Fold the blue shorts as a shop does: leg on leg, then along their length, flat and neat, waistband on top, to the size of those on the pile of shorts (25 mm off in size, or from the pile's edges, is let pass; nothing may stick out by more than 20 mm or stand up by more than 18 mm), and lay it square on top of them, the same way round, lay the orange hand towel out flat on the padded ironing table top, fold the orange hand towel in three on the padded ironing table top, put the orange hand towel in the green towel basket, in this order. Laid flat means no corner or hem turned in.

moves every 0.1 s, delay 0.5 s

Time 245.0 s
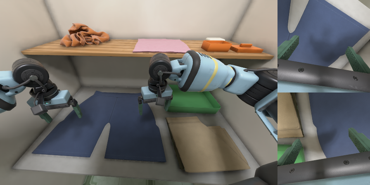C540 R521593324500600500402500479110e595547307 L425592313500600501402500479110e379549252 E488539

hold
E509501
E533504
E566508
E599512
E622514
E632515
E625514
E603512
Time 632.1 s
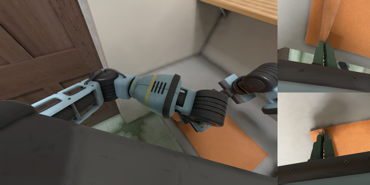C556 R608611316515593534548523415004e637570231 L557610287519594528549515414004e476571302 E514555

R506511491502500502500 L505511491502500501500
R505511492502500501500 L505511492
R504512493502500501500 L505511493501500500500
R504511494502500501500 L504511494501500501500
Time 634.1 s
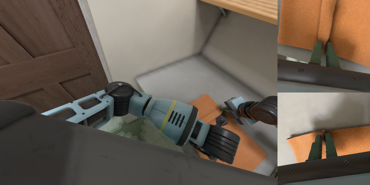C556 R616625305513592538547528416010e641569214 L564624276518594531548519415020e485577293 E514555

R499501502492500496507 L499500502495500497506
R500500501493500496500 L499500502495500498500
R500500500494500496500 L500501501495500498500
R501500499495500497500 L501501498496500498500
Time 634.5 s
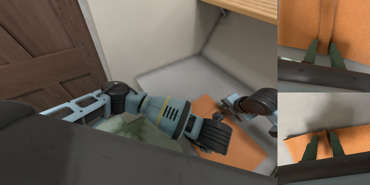C556 R615625305519595527548515414035e639572222 L564624276522595524549510413036e482579295 E514555

R502500497497500498500 L502500496496500498500
R504501492 L504499492496500498500
R506501488499500500503 L506500489496500498503
R507500487500500501500 L507500487496500497500
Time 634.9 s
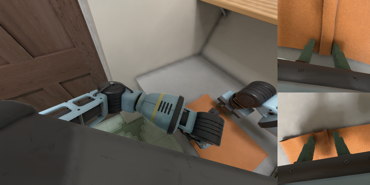C556 R615626306525596516549502413042e637573228 L564624277526595517549502413042e478581296 E514555

R508500486 L508499486496500497500
R508501486501500500500 L508499486496500498500
R507501487501500500500 L507499487496500498500
R507500488 L507499488495500497500
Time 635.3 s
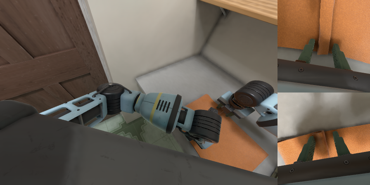C556 R617626303526596513549499413045e637572227 L565624274529595511549495413045e478582295 E514555

R507499488 L507498487494500497500
R506499488 L506498488495500497500
R506498489 L505497490496500497500
R505497491 L505496492496500498500
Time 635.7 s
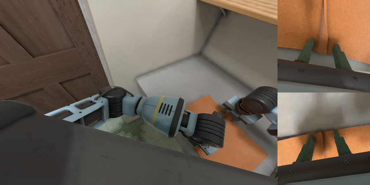C556 R620626297526596515549500413045e640570220 L569624268532595505549488413045e480584293 E514555

R504495492499500500497 L504495493497500499497
R503493493 L503492495498500499497
R503489494 L503489497
R502487494 L503487498499500499500
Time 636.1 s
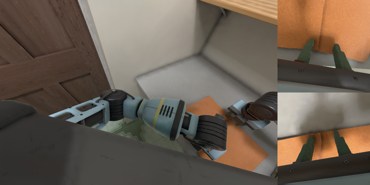C556 R623625292526596515549500413045e642567215 L572623263537593498548479415045e480586291 E514555

R501487495 L502487498
R500491497 L501492499499500500500
hold
L500500501
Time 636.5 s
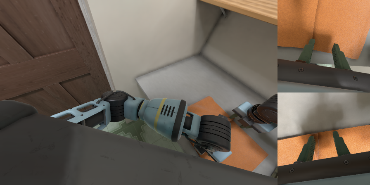C556 R625622288526596514549500413042e643564211 L573619260538592495547475415042e482586291 E514555

hold
R499500501500500500497 L500500501501500500497
R497500505 L499500505502500501500
R494500509500500500495 L497500510504500502495
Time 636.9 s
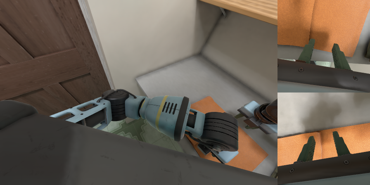C556 R625618287526596514549500413042e644562210 L574616260539592493547474416042e483584291 E514555

R491501512 L497501514505500503500
R490501514501500500495e497505515 L496502515507500503495
R490501515 L496502516508500504500
R489501515500500500494 L495502517508500504494
R489502516 L495503517508500504500
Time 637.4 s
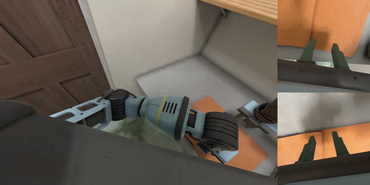C556 R624618288526596514549500413034e643564213 L573616262538593495548476415035e483583292 E514555

R490502516500500500496 L494504517507499504495
R491503515 L493504516506499503500
R492503513 L493504515504500502500
R492505512 L493506513502500502500
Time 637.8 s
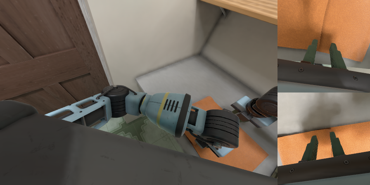C556 R620618294525596515549500413024e641566220 L572617268533594505549488413024e483580293 E514555

R493507512500500500496 L493508511501500501497
R495509510 L495509509
R496509508 L495509508
R496509507 L496509507499500500500
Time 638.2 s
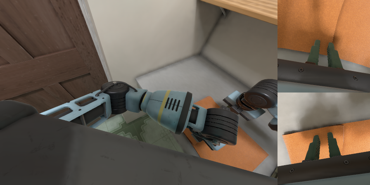C556 R615620301525596514549500413019e638570227 L569618275528595515550499413019e482578295 E514555

R497508506 L497507506
L498504504
hold
hold
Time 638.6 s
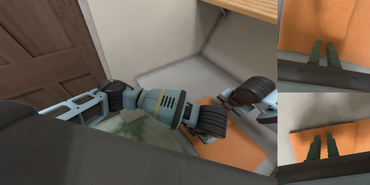C556 R612623306525596514549500413015e636573231 L566622280526595516550501413016e479579297 E514555

R500500500
R499502500 L500502500
R499504500 L500503500
R500504500 L500504500
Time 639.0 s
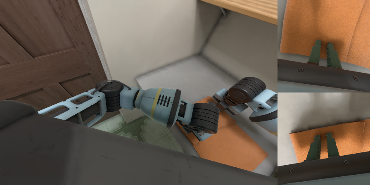C556 R611625308525596514549500413015e634574233 L565624282526595515549500413016e477580297 E514555

R501503500500500500497 L500504500
R500503500500500500508
L500501500500500499497
L500501500
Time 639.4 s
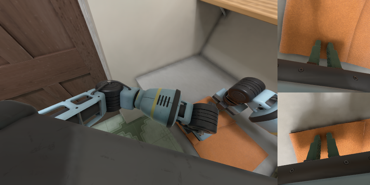C556 R611626308525596514549500413015e634574233 L565625282526595515549500413016e477580297 E514555

L500501500500500500500
hold
hold
R499501501
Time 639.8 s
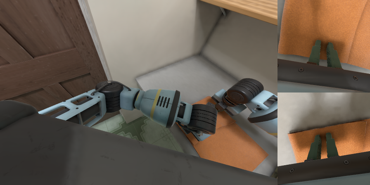C556 R611627308525596514549500413013e634575233 L565626282527595516549500413016e477581297 E514555

R499501503 L500501501
R498501504 L499501501
R497501505 L499501502
R497501506 L499500502
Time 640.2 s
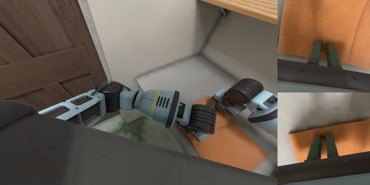C556 R611627308525596514549500413013e634575233 L565626282527595516549500413013e476581297 E514555

R497500506 L499501502
R497501507 L499501502
R497501507 L499501503
R497501506
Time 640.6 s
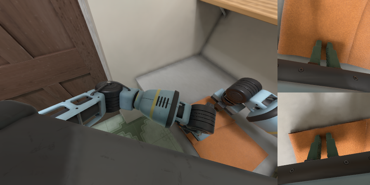C556 R610627309525596514549500413013e633575234 L565626283527595516549500413013e476581297 E514555

R496501506 L499500502
R497501505 L499501502
R497501505 L499501503
R498501505
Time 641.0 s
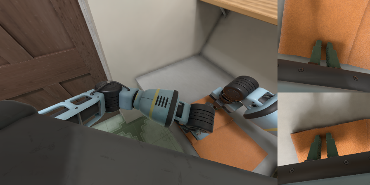C556 R609627312525596514549500413013e632576237 L564626283527595515549500413013e476581298 E514555

R498501504 L499501502
hold
R499501502
hold
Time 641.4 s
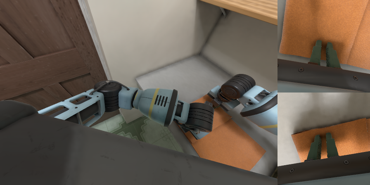C556 R608627314525596514549500413013e631576239 L564626284527595515549500413013e475581298 E514555

hold
R500498500 L500498501
R500496500501500500503 L500496501500500500503
R500495501 L500495500
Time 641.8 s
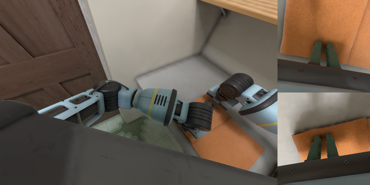C556 R607627315525596514549500413013e630576240 L564626284527595515549500413013e475581298 E514555

R500494500 L500494500
R500493500 L501493500
R500493500500500500504 L500492500500500500504
R499492500500499500500 L499492499500499501500
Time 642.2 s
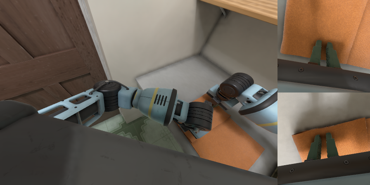C556 R607626314525596515549500413016e630576239 L563626284527595515549500413016e475580298 E514555

R498492499500497500503 L498492498500497501504
R496492499500496500500 L497492495499496501500
R493492498500495500504 L496492493499495501503
R490492497500494500500 L494492492500494501500
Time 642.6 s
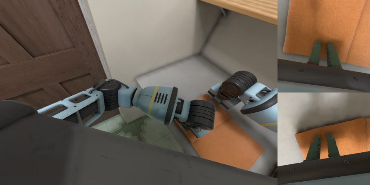C556 R607624315525596515549501413020e631575240 L564623285527595516549500413020e475579299 E514555

R489492497500493500503 L492492490500493501504
R488492497500492500500 L491492488499492501500
R486493496499493500503 L491492487499493501503
R485493495499493500500 L490493486499493501500
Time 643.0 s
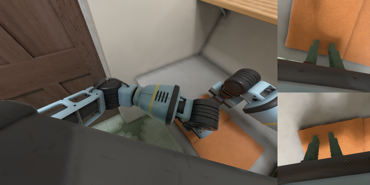C556 R605620314524596517554501416027e631574239 L562619283525596516554500416027e476578299 E514555

R485494496500493500503 L489494486499493501500e503495501
R485494496500494500500 L490494487499494502500e503488504
R486495496500495500500 L490494488499495502504e503485505
R487495496500495500500 L491495488500495501500e503488504
